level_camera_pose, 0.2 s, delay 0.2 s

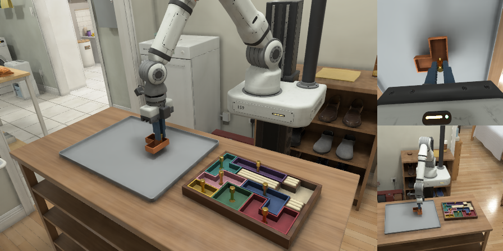R -127 453 833, -1 100 0, 61 0 79, 12. Base. Camera 1378, -3 45 89, 100 6 0
R468613458499600500561500579012 B500500500

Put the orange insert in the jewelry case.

R472601456499600500563500577006
